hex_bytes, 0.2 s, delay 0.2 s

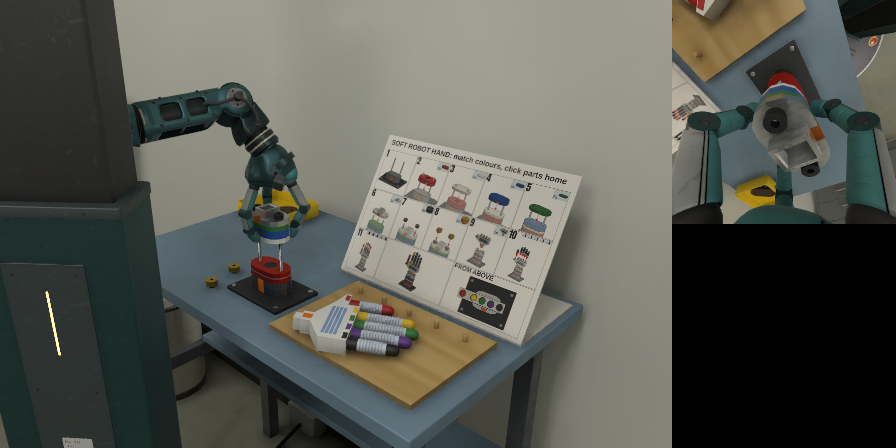R -123 456 1101, -1 100 0, -97 0 26, 61, tips 0 -37 152, 36 21 152, -33 19 151. Base. Camera 590, 0 38 93, 100 1 0

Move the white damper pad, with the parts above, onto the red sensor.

7FE7FD8D6800800800AF0800800800800800800800800800800800800
